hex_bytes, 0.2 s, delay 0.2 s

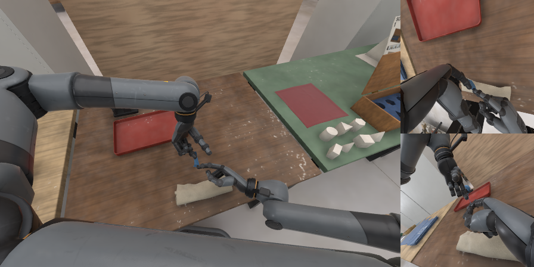R 19 542 172, -92 24 -30, -31 1 95, 0, tips 35 77 94, 30 110 120, 6 41 65, -13 38 59. L -14 484 255, 46 60 -66, 68 -71 -17, 56, tips 10 17 119, 25 -67 125, 6 -44 75, -13 -40 66. Base. Head 6 54. Camera 632, 0 81 58, 100 0 0

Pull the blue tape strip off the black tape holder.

800800800800800800FFF8008008008008008008008008008008008007FD8007C08008008006A2800800800800800800800800800800800800800800800800800
